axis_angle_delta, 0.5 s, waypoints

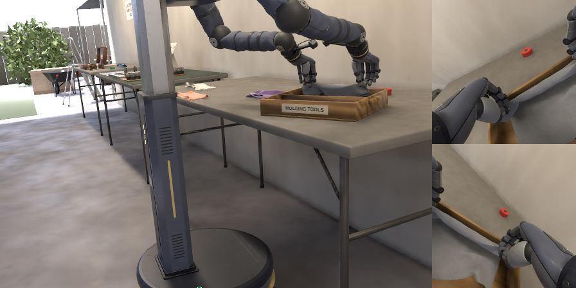R 584 -182 886, 12 15 -98, 85 50 18, 0, tips 16 44 121, 21 58 124, 4 58 124, -12 56 122, -27 57 109. L 485 -10 881, 19 4 -98, -85 -50 -18, 0, tips 15 -43 122, 21 -56 125, 5 -55 124, -12 -51 122, -27 -52 109. Base. Camera -379 -1415 1086, 30 92 -25, 94 -33 -8

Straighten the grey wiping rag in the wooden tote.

right position: -3.2 -1.8 -2.7; rotation: -0.51 0.86 -0.01 4.4; thumb: 0.0 0.6 -0.3; index: 0.0 -0.6 -0.2; middle: 0.0 -0.1 -0.1; ring: 0.0 0.0 0.0; little: 0.0 0.0 0.0
left position: -2.7 -1.7 -2.6; rotation: -0.59 0.81 0.00 4.4; thumb: 0.2 -1.0 -0.4; index: -0.1 1.0 -0.4; middle: 0.0 0.1 -0.1; little: 0.0 0.0 0.0
base: 0.0 0.0 0.0
